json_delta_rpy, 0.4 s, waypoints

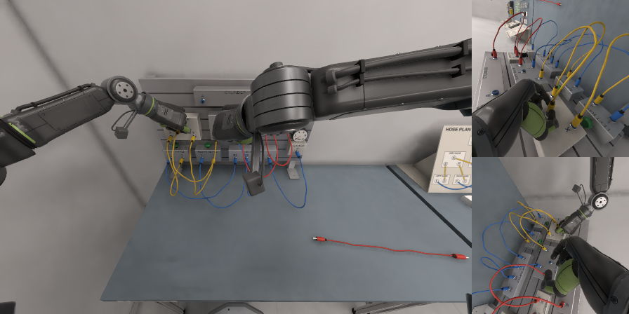R 442 -8 1214, 65 -30 -70, 34 94 -8, 13, tips 17 27 107, 17 67 108, 6 44 74, -10 40 66, -21 39 59. L 624 212 1135, 64 8 -77, 9 98 17, 3, tips 19 -33 106, 19 -57 108, 7 -45 63, -10 -43 56, -22 -42 51. Base. Head 0 40. Camera 107 2 1442, 76 0 -65, 0 -100 0

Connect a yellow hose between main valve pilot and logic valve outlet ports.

{"right": {"position": {"x": 0.7, "y": -0.1, "z": -0.4}, "rotation": {"roll": 0.0, "pitch": 0.1, "yaw": 0.0}, "grip": 0.15, "thumb": {"thumb_x": 0.8, "thumb_y": -1.2, "thumb_z": -0.5}, "index": {"index_x": -0.2, "index_y": 0.7, "index_z": -0.1}, "middle": {"middle_x": 0.0, "middle_y": 0.2, "middle_z": -0.6}, "ring": {"ring_x": -0.1, "ring_y": 0.0, "ring_z": -0.7}, "little": {"little_x": -0.7, "little_y": 0.1, "little_z": -0.4}}, "left": {"position": {"x": 8.0, "y": -0.3, "z": -0.4}, "rotation": {"roll": -0.4, "pitch": -0.1, "yaw": 0.4}, "grip": 0.00, "thumb": {"thumb_x": -0.4, "thumb_y": -17.0, "thumb_z": -10.0}, "index": {"index_x": 3.2, "index_y": 16.8, "index_z": -11.0}, "middle": {"middle_x": 0.0, "middle_y": -0.1, "middle_z": 0.8}, "ring": {"ring_x": -0.1, "ring_y": 0.8, "ring_z": 0.4}, "little": {"little_x": 0.6, "little_y": 0.9, "little_z": 0.0}}, "base": {"forward": 0.1, "left": 0.6, "turn_left": 0.0}}
